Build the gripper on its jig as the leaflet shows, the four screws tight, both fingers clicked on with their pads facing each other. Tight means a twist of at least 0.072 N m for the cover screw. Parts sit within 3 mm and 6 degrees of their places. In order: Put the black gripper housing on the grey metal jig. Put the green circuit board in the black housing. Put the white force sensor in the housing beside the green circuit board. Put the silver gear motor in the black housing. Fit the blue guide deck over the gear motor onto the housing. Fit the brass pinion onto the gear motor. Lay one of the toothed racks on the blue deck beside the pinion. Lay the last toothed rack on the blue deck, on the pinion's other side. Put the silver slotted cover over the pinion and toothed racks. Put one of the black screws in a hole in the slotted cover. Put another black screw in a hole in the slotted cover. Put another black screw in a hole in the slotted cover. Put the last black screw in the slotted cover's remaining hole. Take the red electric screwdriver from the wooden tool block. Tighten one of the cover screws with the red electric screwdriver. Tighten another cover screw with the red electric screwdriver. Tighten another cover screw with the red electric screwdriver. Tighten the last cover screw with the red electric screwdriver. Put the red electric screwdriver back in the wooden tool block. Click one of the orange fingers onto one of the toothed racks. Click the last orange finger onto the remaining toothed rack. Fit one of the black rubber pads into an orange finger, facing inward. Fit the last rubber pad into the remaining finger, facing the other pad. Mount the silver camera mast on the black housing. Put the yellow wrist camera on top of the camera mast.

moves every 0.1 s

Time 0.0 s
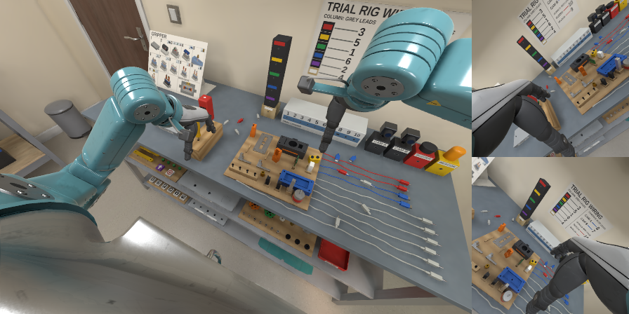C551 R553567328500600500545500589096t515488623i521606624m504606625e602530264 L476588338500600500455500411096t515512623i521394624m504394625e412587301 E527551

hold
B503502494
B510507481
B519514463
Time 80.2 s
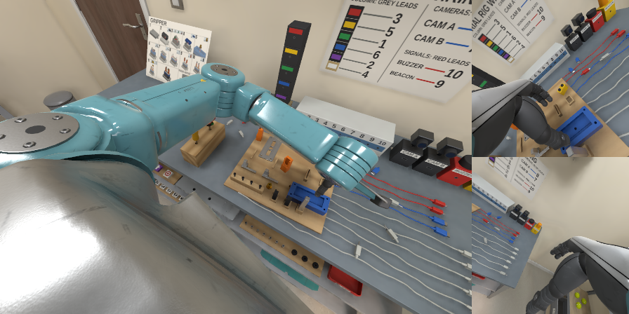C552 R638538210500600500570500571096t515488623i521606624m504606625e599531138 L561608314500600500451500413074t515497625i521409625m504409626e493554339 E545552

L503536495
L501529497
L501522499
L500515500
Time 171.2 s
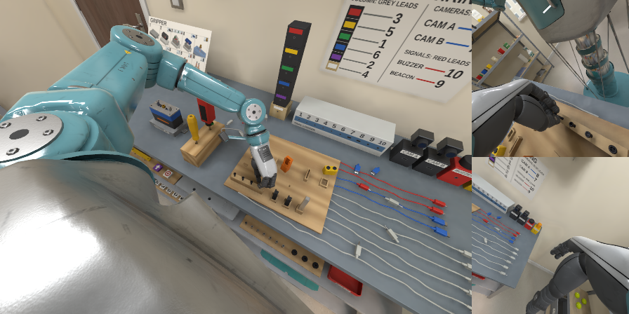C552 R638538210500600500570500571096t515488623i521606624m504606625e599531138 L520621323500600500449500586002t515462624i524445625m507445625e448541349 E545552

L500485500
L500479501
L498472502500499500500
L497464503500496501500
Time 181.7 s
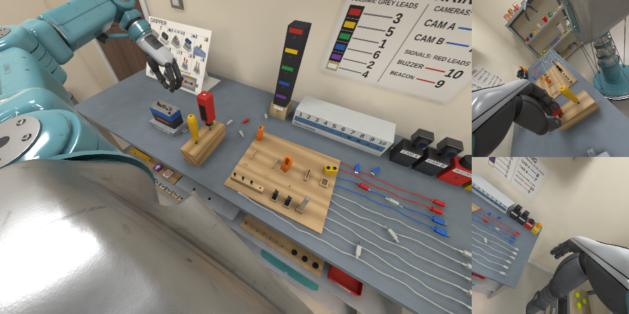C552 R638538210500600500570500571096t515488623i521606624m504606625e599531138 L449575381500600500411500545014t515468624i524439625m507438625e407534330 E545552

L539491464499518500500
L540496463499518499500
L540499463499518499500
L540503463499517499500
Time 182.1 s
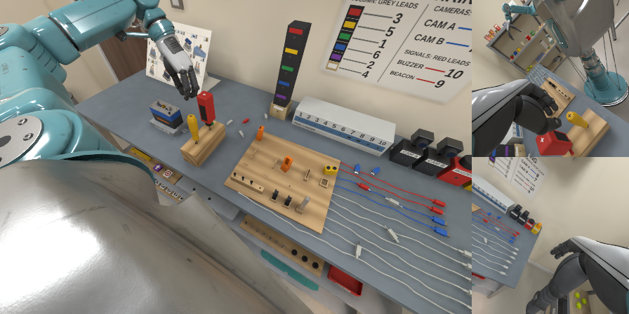C552 R638538210500600500570500571096t515488623i521606624m504606625e599531138 L466572366500600500426500567014t515468624i524439625m507438625e407534330 E545552

L540506463499517499500
L540511463499518499500
L538515464499518500500
Re500501500 L536522467499518500500e522496516
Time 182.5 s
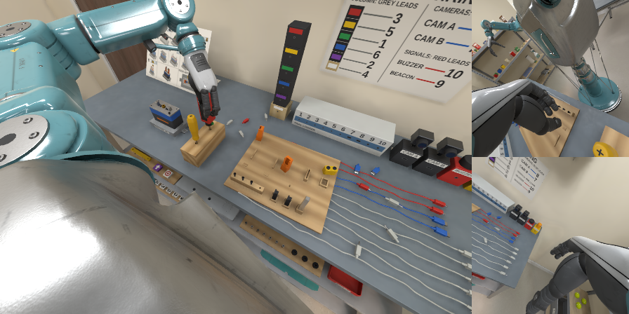C552 R638538210500600500570500571096t515488623i521606624m504606625e599531138 L482576350500600500445500584014t515468624i524439625m507438625e413534335 E545552

L533529470499518499500e524496516
L528535474500517499500e526499516
L523542477500517500500
L518545483500517500500
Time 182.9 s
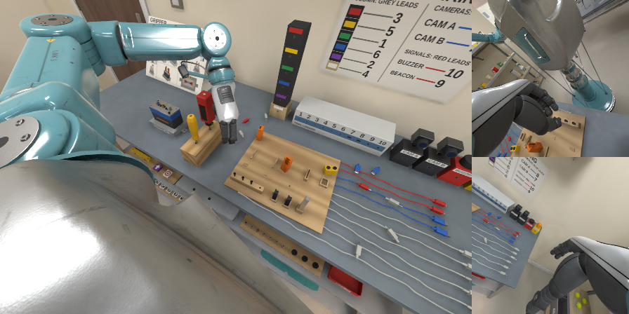C552 R637538210500600500570500571096t515488623i521606624m504606625e599531138 L494591339499600500469500595014t515468624i524439625m507438625e425533342 E545552

L514545487499517499500
L509542491500515499500
L505538495500512499500
L502531497500510500500e517507505
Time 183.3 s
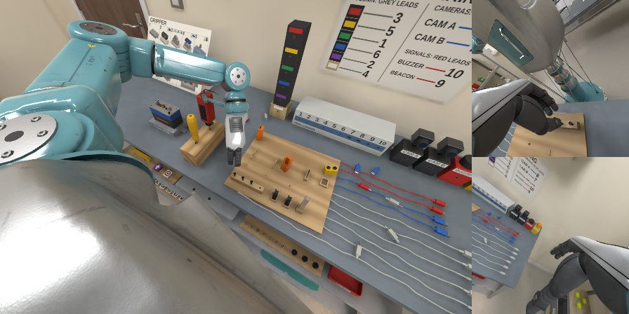C552 R637538210500600500570500571096t515488623i521606624m504606625e599531138 L499609335500600500490500600014t515468624i524439625m507438625e436538346 E545552

L501525499500508500500
L501518500501505499500
L500512499
L500506500500501500500
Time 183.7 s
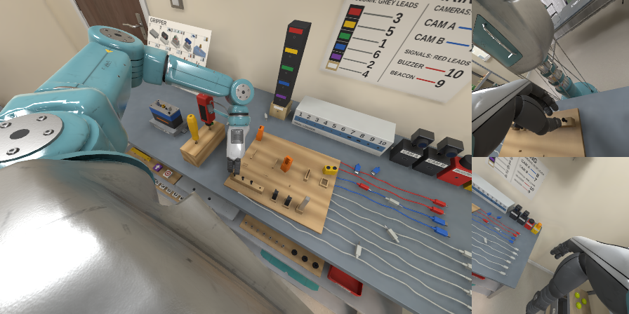C552 R638538210500600500570500571096t515488623i521606624m504606625e599531138 L499617334500600500498500600014t515468624i524439625m507438625e440540347 E545552

L500503500
hold
hold
hold
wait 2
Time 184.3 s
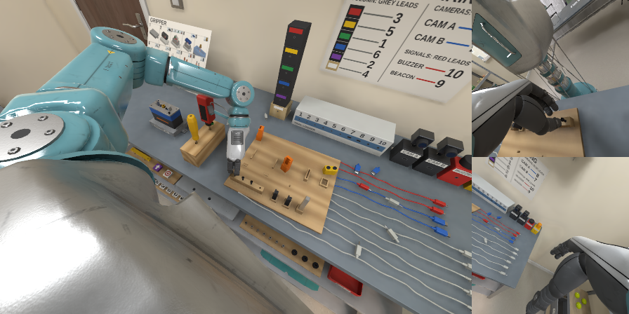C552 R638538210500600500570500571096t515488623i521606624m504606625e599531138 L499618334500600500499500600014t515468624i524439625m507438625e440540348 E545552

L501506500
L501512500
L501515500
L500515500
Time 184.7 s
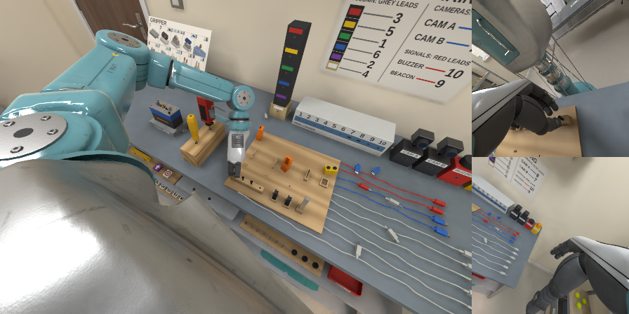C552 R638538210500600500570500571096t515488623i521606624m504606625e599531138 L499621334500600499499501600014t515468624i524439625m507438625e442542348 E545552

L500513500
L500510500
L500505500
hold
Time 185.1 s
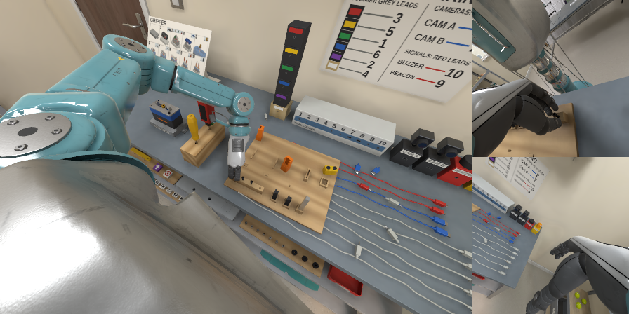C552 R638538210500600500570500571096t515488623i521606624m504606625e599531138 L499626334500600499499501600014t515468624i524439625m507438625e443544348 E545552

L500500500
hold
Lt500496500i499502500m500502500
Lt500494500i499504500m500505500
hold
Lt500495500i500504500m500505500
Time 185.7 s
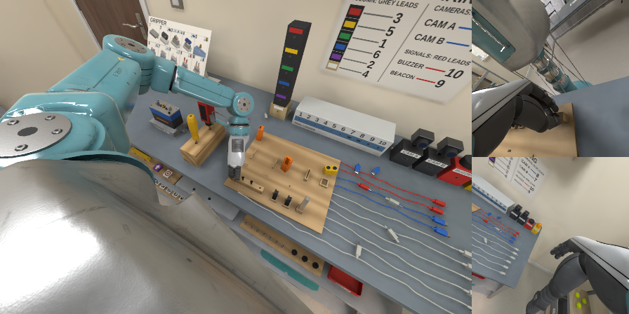C552 R638538210500600500570500571096t515488623i521606624m504606625e599531138 L499626334500600500499500600006t515463625i523442625m507442625e443544348 E545552

Lt500495500i500504500m500505500
Lt500497500i500504500m500505500
Lt500498499i500501500m500501500
Lm500499499
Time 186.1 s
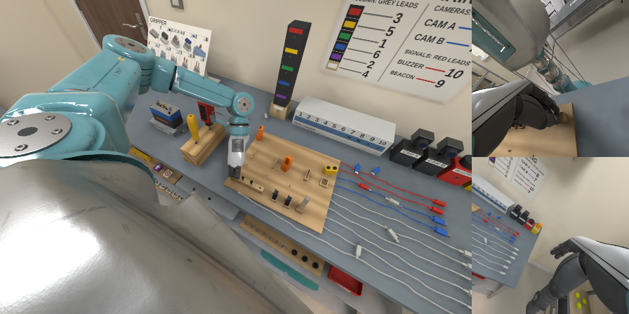C552 R638538210500600500570500571096t515488623i521606624m504606625e599531138 L500626334500600500499500600001t515462625i524445626m507446626e443544348 E545552

hold
hold
hold
hold
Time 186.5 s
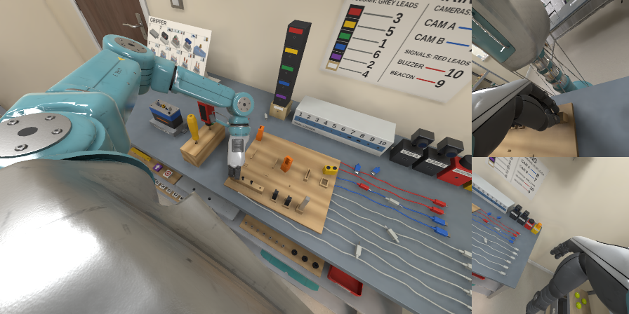C552 R638538210500600500570500571096t515488623i521606624m504606625e599531138 L499626334500600500499500600002t515461624i524444626m507444625e443544348 E545552

hold
L500499500
L500497500
L500495500
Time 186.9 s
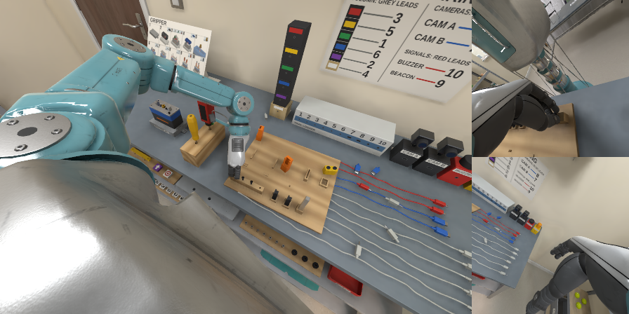C552 R638538210500600500570500571096t515488623i521606624m504606625e599531138 L499625334500600500499500600002t515461624i524444626m507444625e443544348 E545552

L500493500
L500492500
L500491500
L500489500
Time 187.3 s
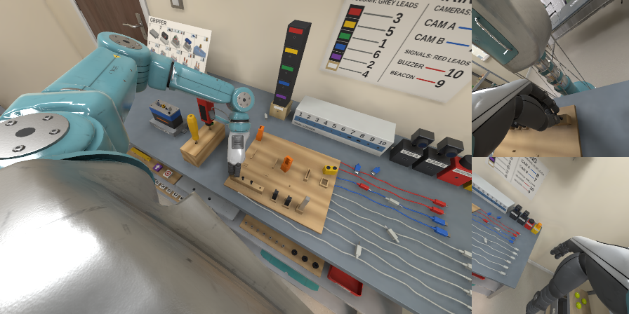C552 R638538210500600500570500571096t515488623i521606624m504606625e599531138 L499622334500600500499500600002t515461624i524444626m507444625e442543348 E545552

L500487500
L500482500
L500476501500499500500
L499471501500493500500e486486497
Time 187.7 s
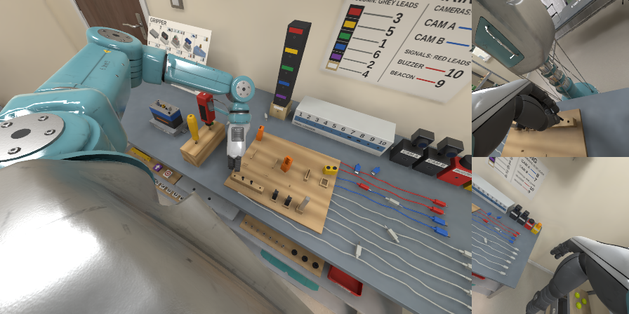C552 R638538210500600500570500571096t515488623i521606624m504606625e599531138 L499613334500600500497500600002t515461624i524444626m507444625e439540347 E545552

L498468502501487501500
L498466503501484501500
L497466503501483501500
L496467505501482502500
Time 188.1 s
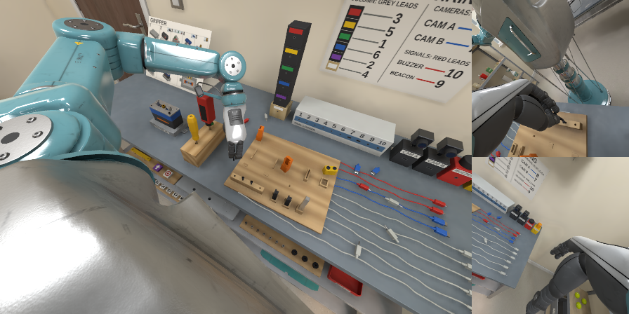C552 R638538210500600500570500571096t515488623i521606624m504606625e599531138 L498599336499600502474498596002t515461624i524444626m507444625e431535345 E545552

L494467507501482502500
L493468508500482501500
L492469509500483501500
L490470512500483501500
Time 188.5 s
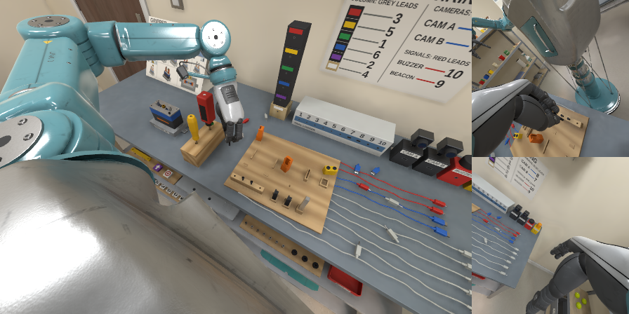C552 R638538210500600500570500571096t515488623i521606624m504606625e599531138 L495585339496600502450497586002t515461624i524444626m507444625e422533341 E545552

L489471514501482502500
L487473515501482502500
L485475517500483502500
L483478520500483502500
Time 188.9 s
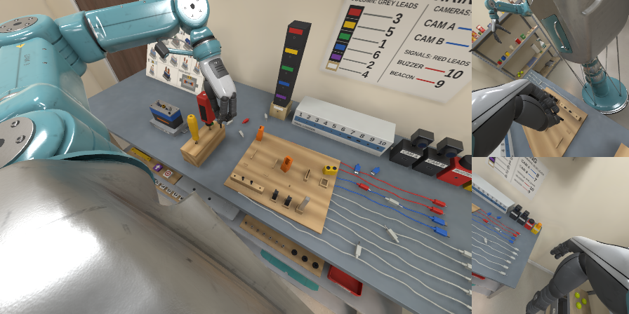C552 R638538210500600500570500571096t515488623i521606624m504606625e599531138 L489574346493600501429495570002t515461624i524444626m507444625e415532336 E545552

L482481521500482502500
L481484522500482501500
L480486524500483502500
L479489525500483502500
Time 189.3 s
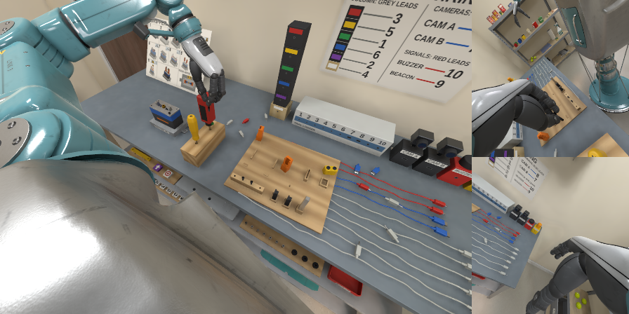C552 R638538210500600500570500571096t515488623i521606624m504606625e599531138 L481567356491600499414493550002t515461624i524444626m507444625e410533332 E545552

L478492525500482502500
L478495526500482502500
L478497526500483502500
L478498526500483502500
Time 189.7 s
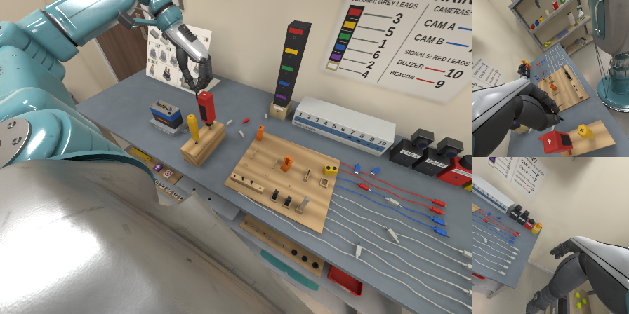C552 R638538210500600500570500571096t515488623i521606624m504606625e599531138 L471565367489599495404491526002t515461624i524444626m507444625e407534330 E545552

L477500526500482502500
L477501526500482502500e496504497
L478501526500483501500e497504498
L478502526500483501500e498502499
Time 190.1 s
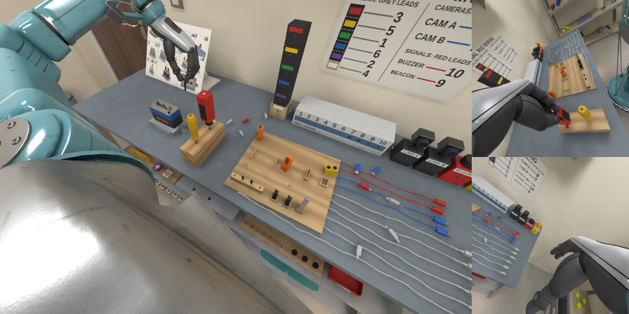C552 R637537210500600500570500571096t515488623i521606624m504606625e599531138 L461565377489599492401489501002t515461624i524444626m507444625e405534328 E545552

L478503526499482502500e498500499
L477506526499482502500e499500500
L478508526499483502500e500500501
L478510525500483501500e500500501
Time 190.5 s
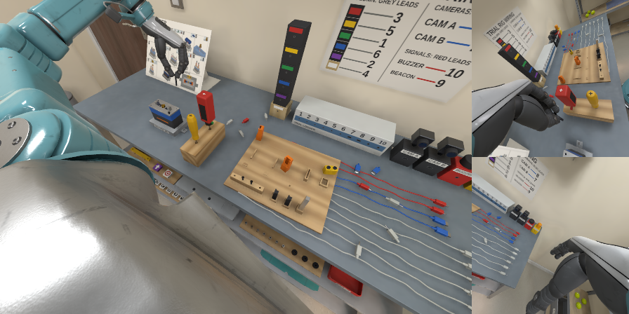C552 R637538210500600500570500571096t515488623i521606624m504606625e599531138 L452568388490599487404487475002t515461624i524444626m507444625e406534328 E545552

L479511525500482501500e501500501
L479514523499482501500e502500502
L480517522499483502500e503500502
L482520521499483501500e502500502
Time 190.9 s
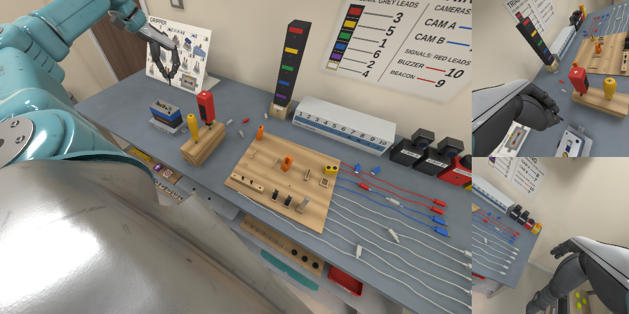C552 R637538210500600500570500571096t515488623i521606624m504606625e599531138 L443574398492598483414485452002t515461624i524444626m507444625e406534329 E545552

L484523520499482501500e502501501
L485526517499482501500e500502500
L487528514499483501500e499503499
L490531511499483501500
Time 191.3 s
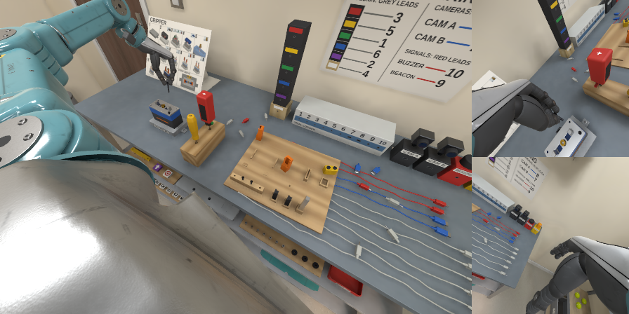C552 R637538210500600500570500571096t515488623i521606624m504606625e599531138 L437585404496598479429483431002t515461624i524444626m507444625e407535330 E545552

L493532508499483500500
L495529505500484500500
L496525503500487500500
L498519502500491500500
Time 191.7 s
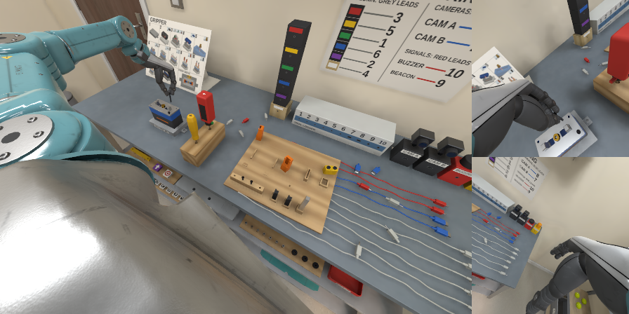C552 R637537210500600500570500571096t515488623i521606624m504606625e599531138 L435596406500597478444482419002t515461624i524444626m507444625e407536330 E545552

L500513501500496500500
L500507500
L500503500
hold
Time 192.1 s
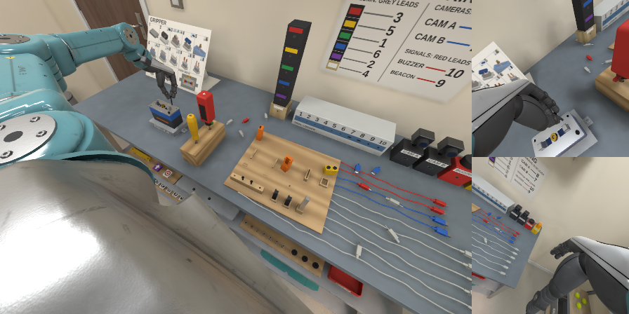C552 R637537210500600500570500571096t515488623i521606624m504606625e599531138 L435600407501597478447481417002t515461624i524444626m507444625e407536330 E545552

hold
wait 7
L503503499499499499500
L506505498498498497500
L506505498498499497500
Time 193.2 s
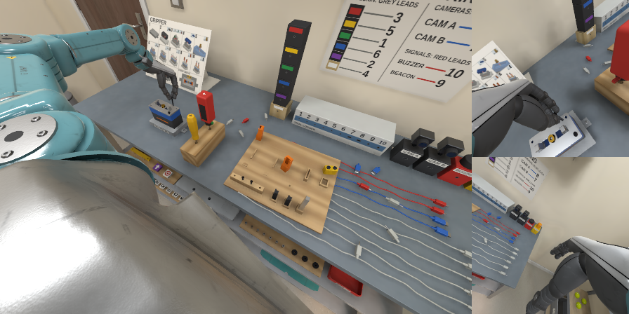C552 R637538210500600500570500571096t515488623i521606624m504606625e599531138 L437601406503597476448481417002t515461624i524444626m507444625e407536330 E545552

L504504499498499498500
L503504500
L502503500
L501502501
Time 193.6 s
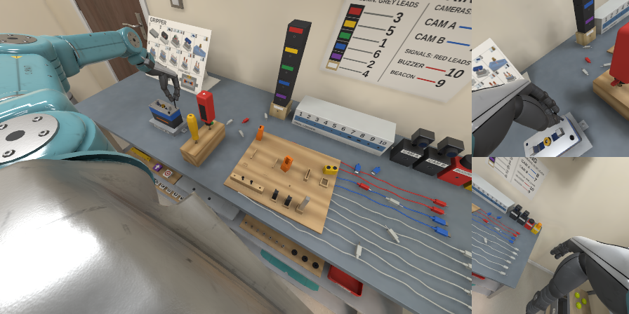C552 R637538210500600500570500571096t515488623i521606624m504606625e599531138 L438603406505597475448481417002t515461624i524444626m507444625e408536331 E545552

L500502501
L500503501
L500503501
L500502501
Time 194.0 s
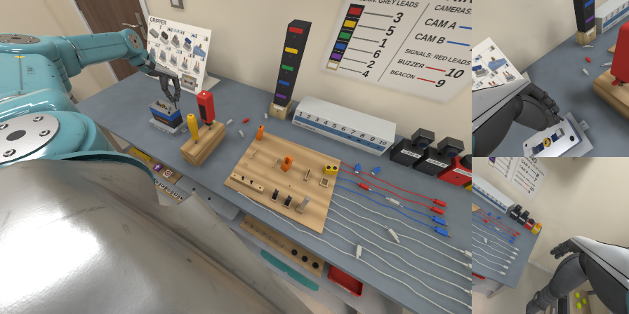C552 R637538210500600500570500571096t515488623i521606624m504606625e599531138 L438604406505597475448481417002t515461624i524444626m507444625e409536331 E545552

L500502501
hold
hold
hold
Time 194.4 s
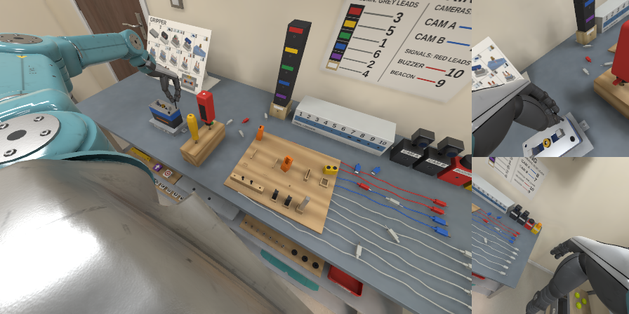C552 R637538210500600500570500571096t515488623i521606624m504606625e599531138 L438604407505597475448481417002t515461624i524444626m507444625e409536332 E545552

L499500498504500499500
L499500496509500499500
L499500495511500499500
L500500495510500499500
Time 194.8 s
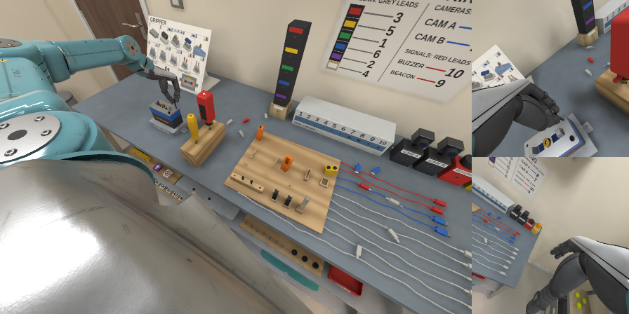C552 R637537210500600500570500571096t515488623i521606624m504606625e599531138 L438604406506599486448492415002t515461624i524444626m507444625e404536327 E545552

L500501497506500499500
L500502499
L500502500
L500502500
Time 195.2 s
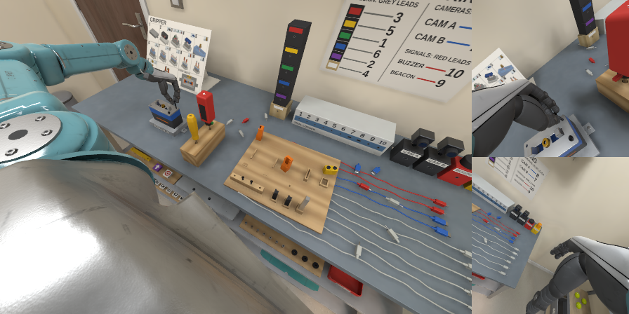C552 R637538210500600500570500571096t515488623i521606624m504606625e599531138 L438605405507599490448495415002t515461624i524444626m507444625e402536324 E545552

hold
hold
hold
L500501499503500500500
L500502497505500500500
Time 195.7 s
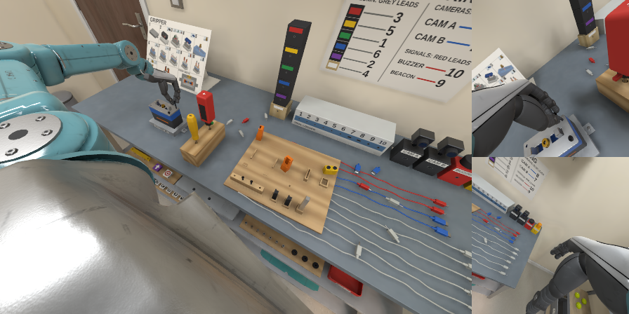C552 R637538210500600500570500571096t515488623i521606624m504606625e599531138 L438605405507599491448496415002t515461624i524444626m507444625e401536324 E545552

L499503496506500500500
L500504497505500500500
L500506498
L500508499
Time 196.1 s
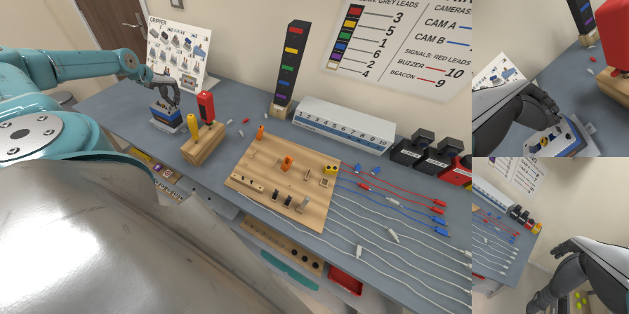C552 R637538210500600500570500571096t515488623i521606624m504606625e599531138 L438607404507600498448502415002t515461624i524444626m507444625e399536321 E545552

L500508500
L500507500
L501505500
hold
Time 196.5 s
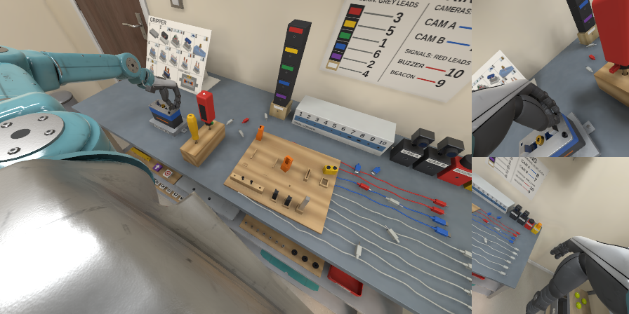C552 R637538210500600500570500571096t515488623i521606624m504606625e599531138 L438610404507600498448502415002t515461624i524444626m507444625e400536322 E545552

L500500500
hold
hold
Lt500499500
Lt500501500i500499500m500499500
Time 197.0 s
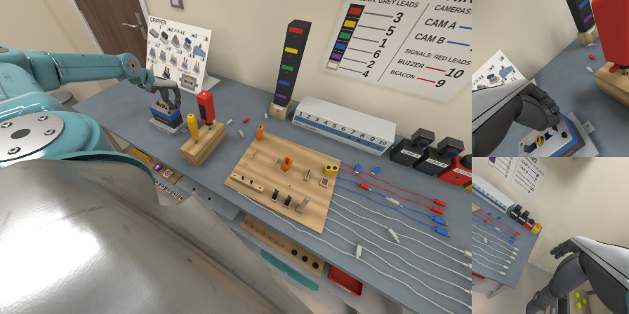C552 R637537210500600500570500571096t515488623i521606624m504606625e599531138 L438610404507600498448502415002t515461624i524444626m507444625e400536322 E545552

Lt500502500i500498500m500498500
Lt500502500i500497500m500497500
Lt500503500i500497500m500497500
Lt500505500i500496500m500496500
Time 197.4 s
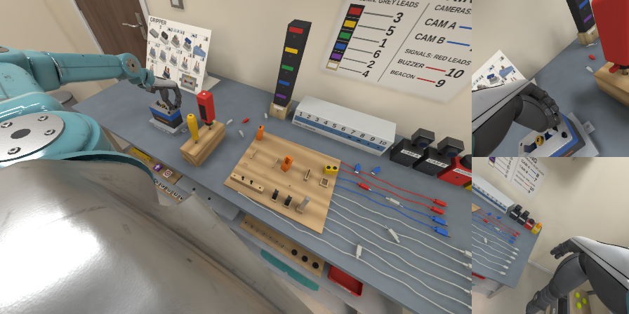C552 R637538210500600500570500571096t515488623i521606624m504606625e599531138 L438610404507600498448502415007t515463624i524441626m507441625e400536322 E545552

hold
hold
hold
L500498500
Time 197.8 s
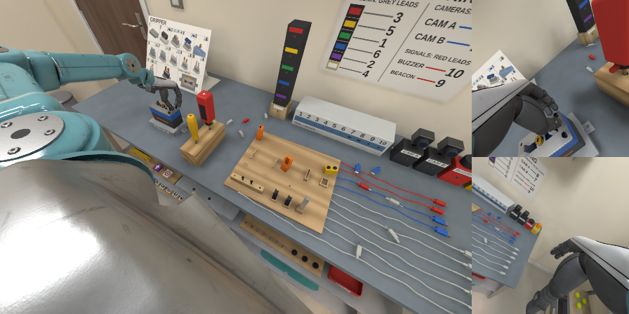C552 R637538210500600500570500571096t515488623i521606624m504606625e599531138 L438610404507600498448502415014t515467624i524438626m507438625e400536322 E545552

L500489500
L501478499500501500500
L503466497500506500500
L505459495500511500500
